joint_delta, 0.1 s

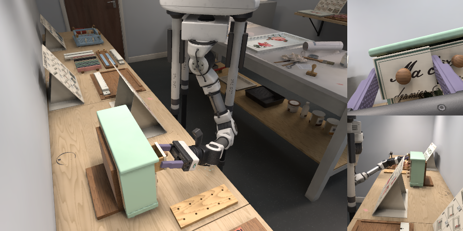R joints -80 27 80 112 57 35 79, 777 -51 193, 60 -71 36, -76 -65 -1, 75. Torso joints 683. Base. Camera 1310 128 718, -81 -20 -55, -24 97 0

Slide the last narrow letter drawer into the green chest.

R505500500500501496500514 B500500500
